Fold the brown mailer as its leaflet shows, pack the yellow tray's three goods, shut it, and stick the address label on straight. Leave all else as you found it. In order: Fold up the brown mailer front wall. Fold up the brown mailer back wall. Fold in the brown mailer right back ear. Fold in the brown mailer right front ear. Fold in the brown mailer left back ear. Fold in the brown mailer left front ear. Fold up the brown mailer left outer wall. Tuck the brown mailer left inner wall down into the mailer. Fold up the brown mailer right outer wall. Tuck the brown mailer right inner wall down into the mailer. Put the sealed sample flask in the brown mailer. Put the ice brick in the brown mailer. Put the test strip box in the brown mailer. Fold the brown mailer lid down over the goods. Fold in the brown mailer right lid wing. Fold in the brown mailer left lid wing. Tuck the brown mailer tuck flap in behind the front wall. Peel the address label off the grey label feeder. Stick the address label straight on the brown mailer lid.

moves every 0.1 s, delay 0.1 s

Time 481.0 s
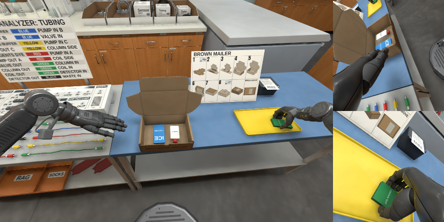C547 R651643364501600502506498600051t515515624i521580626m504581625r487581622l473583609e626579268 L433617324492600498406491468030t555396574i526356597m504347602r482355597l461379588e373582257 E497546

Rt500504500i500495500m500492500r500492500l500492500
Rt500499500i500500499m500495500r500495500l500495500
Ri500501500m500498500r500495500l500495500
Rt500507499i500497500m500501500r500497500
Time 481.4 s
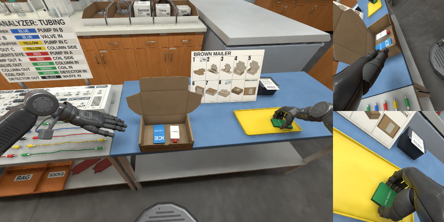C547 R651642364501600502506498600048t515514625i521578625m504576626r487575622l473577609e626579268 L433617324492600498406491468030t555396574i526356597m504347602r482355597l461379588e373582257 E497546

Rt501515498i500493500m500499499
Rt501520497i500490499m500497499
Rt501518497m500496499r501497499 Ll500501501
Rt500518497i499489498m500494499l500498500 Ll499498497
hold
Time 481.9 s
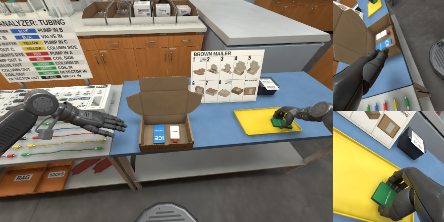C547 R651642364501600502506498600045t516517624i521578626m504577625r487575622l473574609e626579268 L433617324492600498406491468030t555396574i526356597m504347602r482355597l461380589e373582257 E497546

hold
Rm501496499
hold
Ll500498497
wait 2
R499490498
R498481496
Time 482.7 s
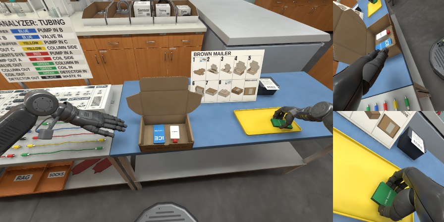C547 R651643364501600502506498600045t516517624i521577625m504576625r488574622l473573609e626579268 L433617324492600498406491468030t555396574i526356597m504347602r482355597l461380588e373582257 E497546

R496468494501499500500
R491462493500497500500
R480463492500492500500
R468470493500488500500
